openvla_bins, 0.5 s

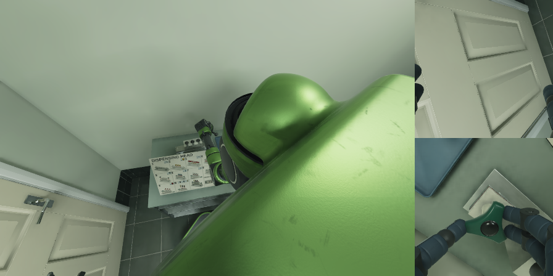R 4 5 1089, 0 57 82, -52 70 -49, 37, tips 0 -26 145, 12 27 147, -12 29 146. L -572 595 566, -65 18 74, 65 63 42, 126, tips 0 75 145, 12 -74 147, -12 -74 147. Base. Head -52 55. Camera 1013, 0 -57 -82

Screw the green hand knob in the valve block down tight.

129 129 128 129 167 185 44 128 128 128 128 128 128 128 128 128 128 128 128 128 128 128 255 128 128 128 128 128 128 128 128 128 128 128 128 128 128
